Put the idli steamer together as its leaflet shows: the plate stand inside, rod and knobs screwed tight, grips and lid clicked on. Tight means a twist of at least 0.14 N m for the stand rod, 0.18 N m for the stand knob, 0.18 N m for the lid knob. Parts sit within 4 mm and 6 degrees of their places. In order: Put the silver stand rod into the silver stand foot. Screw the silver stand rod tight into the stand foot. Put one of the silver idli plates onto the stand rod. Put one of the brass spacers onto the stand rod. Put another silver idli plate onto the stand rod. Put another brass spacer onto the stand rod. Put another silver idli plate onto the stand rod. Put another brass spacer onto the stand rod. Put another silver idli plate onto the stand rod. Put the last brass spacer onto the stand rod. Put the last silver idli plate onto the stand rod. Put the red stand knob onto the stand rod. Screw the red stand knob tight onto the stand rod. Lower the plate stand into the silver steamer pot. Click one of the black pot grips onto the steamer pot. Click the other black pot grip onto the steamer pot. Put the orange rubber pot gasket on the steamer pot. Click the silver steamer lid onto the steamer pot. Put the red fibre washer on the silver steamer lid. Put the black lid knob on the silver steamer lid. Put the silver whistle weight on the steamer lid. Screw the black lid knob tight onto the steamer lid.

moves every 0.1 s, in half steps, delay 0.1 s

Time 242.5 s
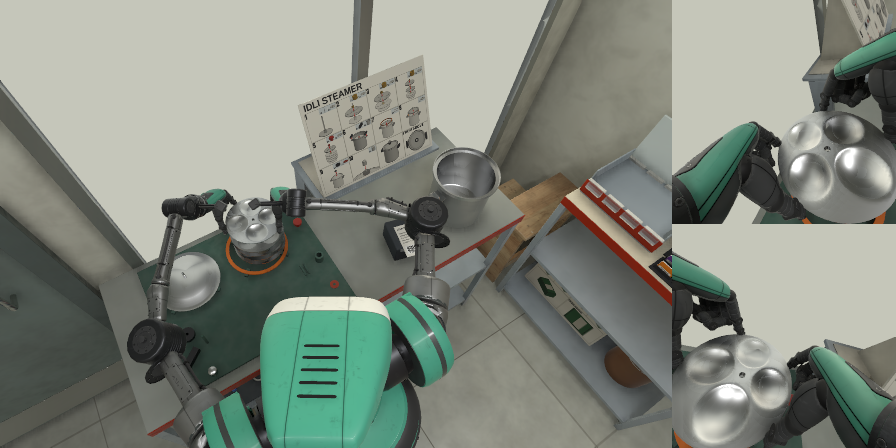C557 R453769428476597496478498597066t509490623i514599625m506543573r490540565l479539559e557728397 L422769428526597498485502401061t512507624i513405626m506457572r490459564l478461558e401736322

R496504498 L507506499
R496504498 L507504499
L507502499
hold
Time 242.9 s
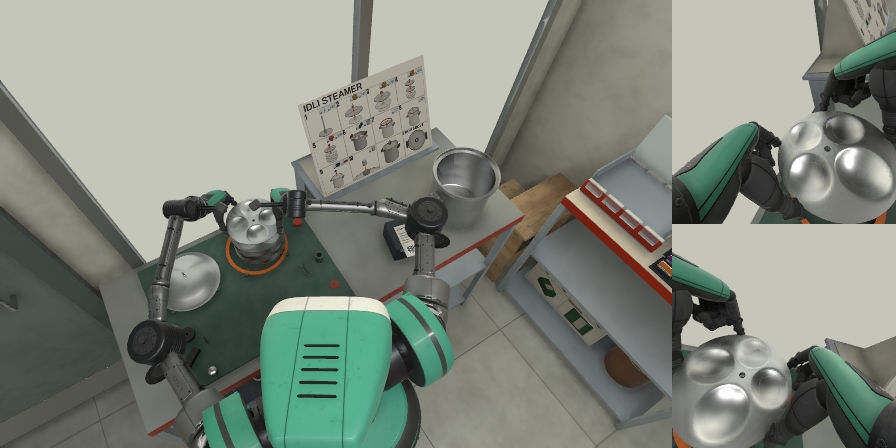C557 R453770428476597496478498597066t509490623i514599625m506543573r490540565l479539559e557728397 L422770428526597498485502401061t512507624i513405626m506457572r490459564l478461558e401736322

hold
hold
R496502498 L507504499
R497506497 L508508497
R497508497 L508510497
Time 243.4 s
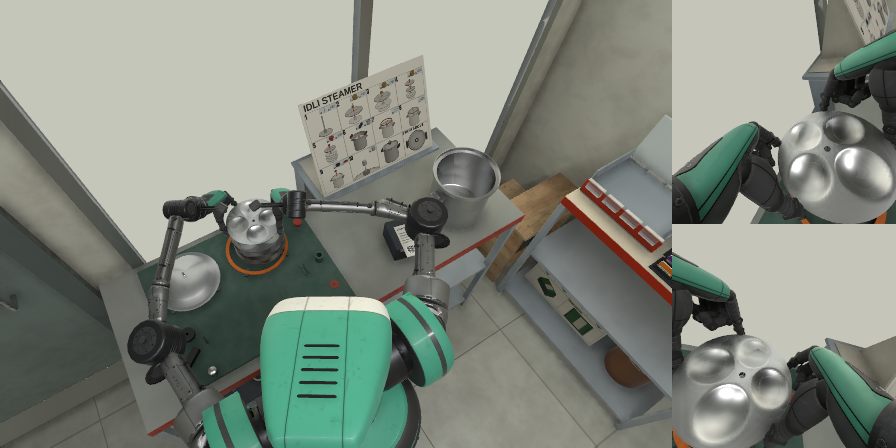C557 R453771428476597496478498597066t509490623i514599625m506543573r490540565l479539559e557729397 L422771428526597498485502401061t512507624i513405626m506457572r490459564l478461558e401737322

R496506498 L507508499
R496506498 L507508499
R496506498e500496500 L507506499
hold
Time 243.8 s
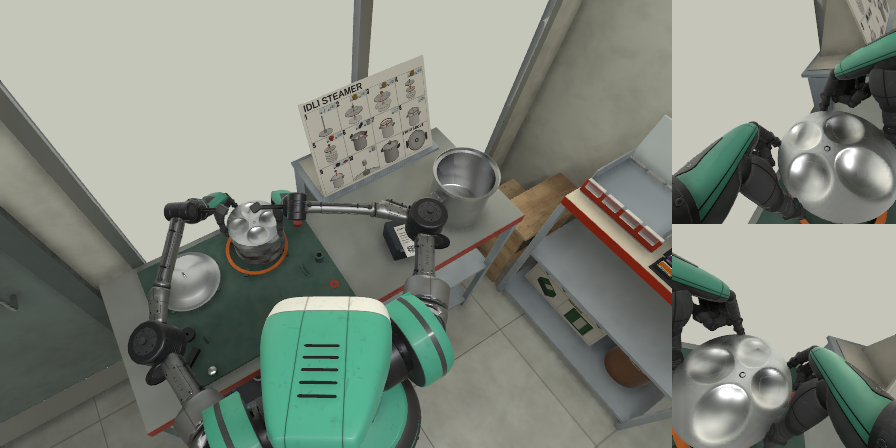C557 R453773428476597496478498597066t509490623i514599625m506543573r490540565l479539559e557729397 L422773428526597498485502401061t512507624i513405626m506457572r490459564l478461558e401738322

L505504498
hold
hold
hold
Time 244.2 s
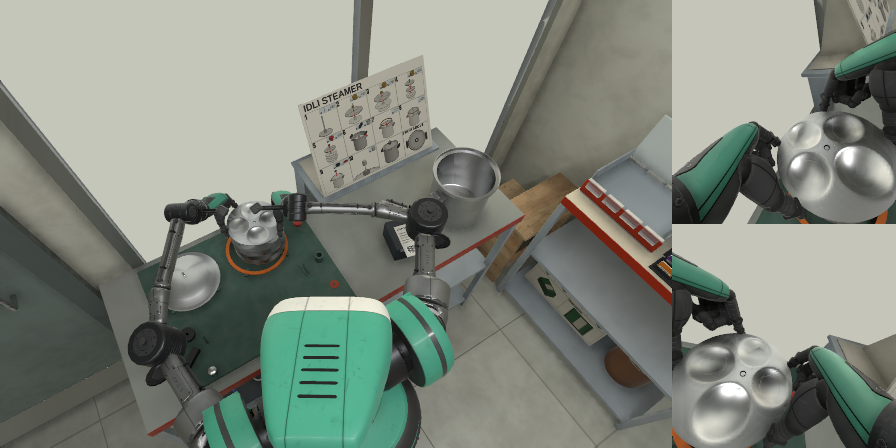C557 R453773428476597496478498597067t509490623i514599625m506543573r490540565l479539559e557729397 L422773428526597499485502401061t513506624i513404626m506457572r490459564l478461558e400738322

L505500498
R496498498
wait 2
R494500499 L504502500
R493500501 L504502502
R494500499 L504502500
R495500498 L503502497
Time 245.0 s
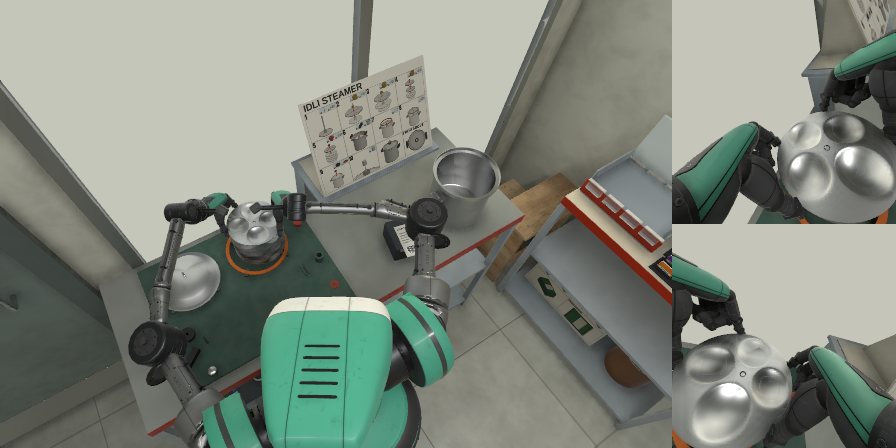C557 R453773428476597496478499597067t509489623i514599625m506543573r490540565l479539559e556729397 L422774428526597498485502401061t513506624i513404626m506457572r490459564l478461558e401738322

R495498496 L504500495
R496498494
R498498495 L509500495
R499498497
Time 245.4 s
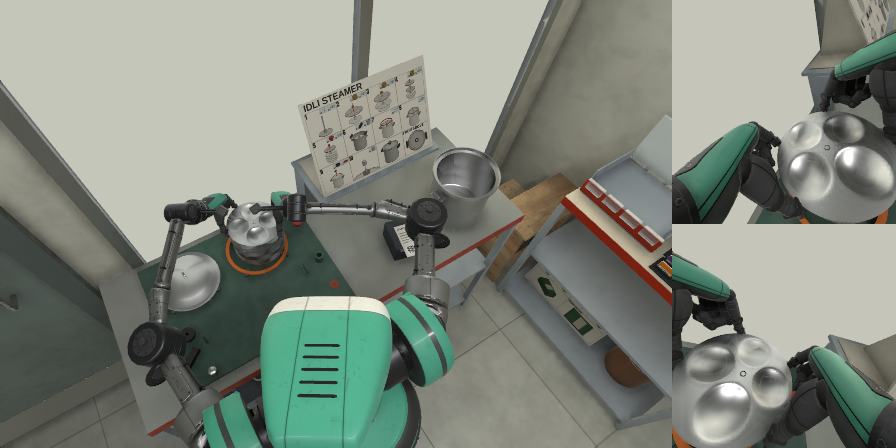C557 R453774428476597496478498597067t509490623i514599625m506543573r490540565l479539559e557729397 L421774428526597498485502401060t513506624i513404626m506457572r490459564l478461558e400738321

L509500500
R499496502 L508500502498502499500
hold
R497498503 L506498501
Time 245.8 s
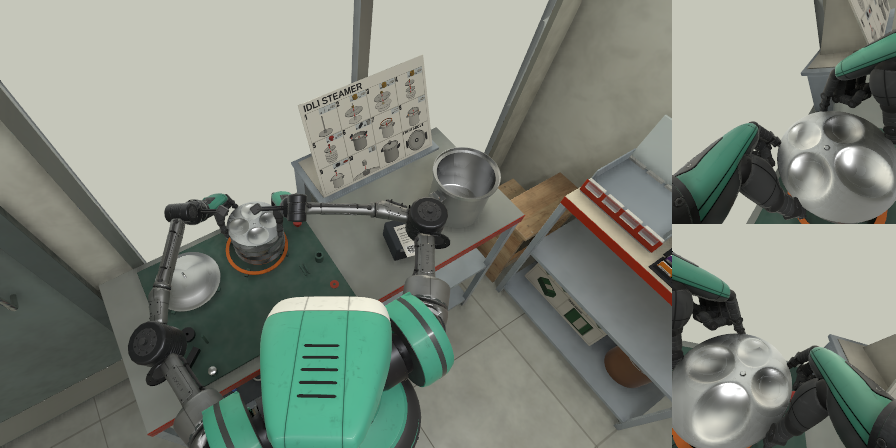C557 R453774428476597496478498597067t509490623i514599625m506543573r490540565l479539559e557729397 L422774428526596498485502401061t513506624i513404626m506457572r490459564l478461558e401738322

R495498502
R494498499 L504500500
R495496498501500503500
L506500496
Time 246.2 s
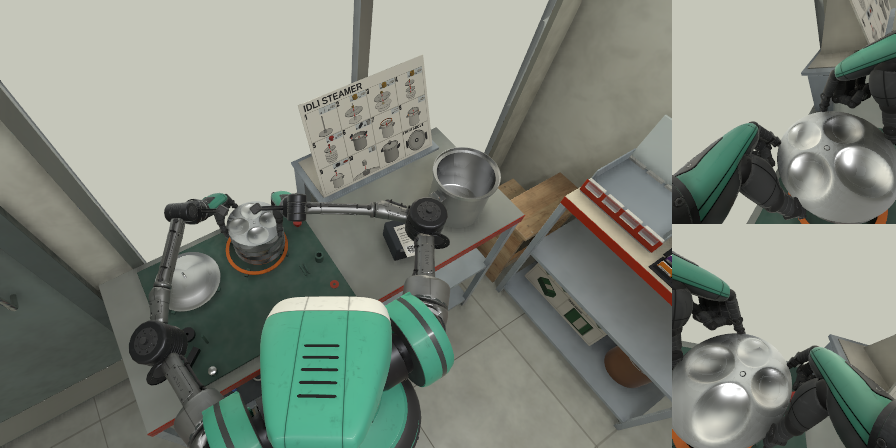C557 R453774428476597496478498597067t509490623i514599625m506543573r490540565l479539559e557729397 L422774428526597498485502401061t513506624i513404626m506457572r490459564l478461558e401738322

R497496497
hold
hold
hold
R496502500 L507504499
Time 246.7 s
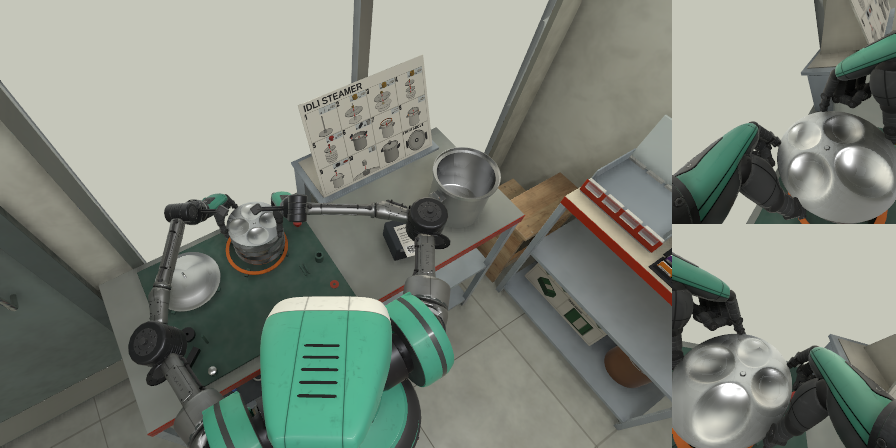C557 R453774428476597496478498597067t509490623i514599625m506543573r490540565l479539559e557729397 L422774428526597498485502401061t513506624i513404626m506457572r490459564l478461558e401738322

R496506500 L507508499
R496508498 L507510499
R498506499 L505510498
R500506500 L503508499
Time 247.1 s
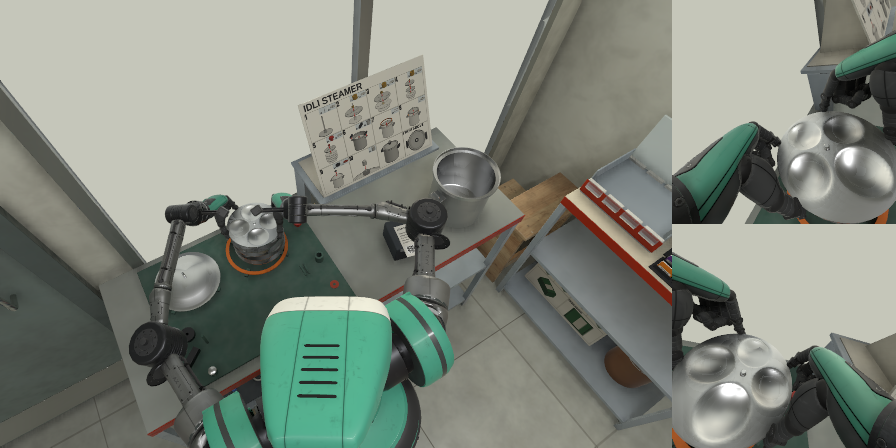C557 R453776428476597496478498597067t509490623i514599625m506543573r490540565l479539559e557730397 L422776428526597498485502401061t513506624i513404626m506457572r490459564l478461558e401739322

R504504502 L498504499
R508502502 L496504500
R512502503t505505502m500500499r500500499l500500499 L490504502
R518500504t503504501 L483500503
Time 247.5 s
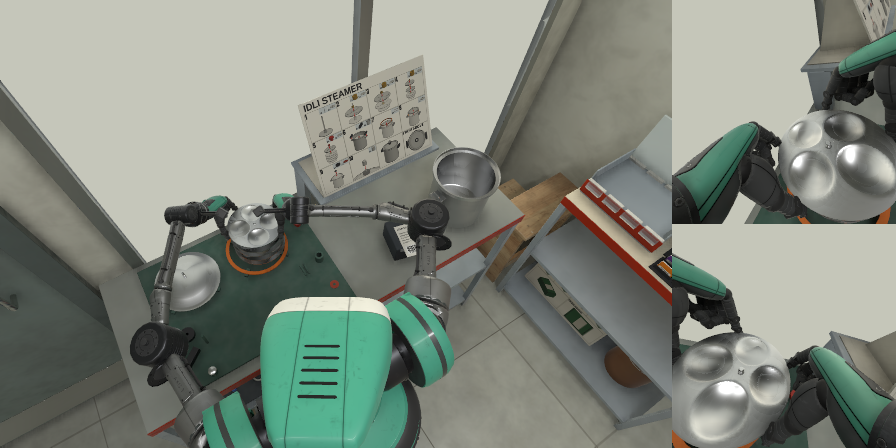C557 R454777428475597496477498597064t512492624i515598626m506543573r490540565l479539559e558731397 L421777428526596498485502401059t515505624i514405627m506457572r490459564l478461558e401740322

R522496506 L479494503
R520488505 L479486502
R514482502i500499500 L487482500
R509486500i500501500m500500502r500500502l500500502 L494486499
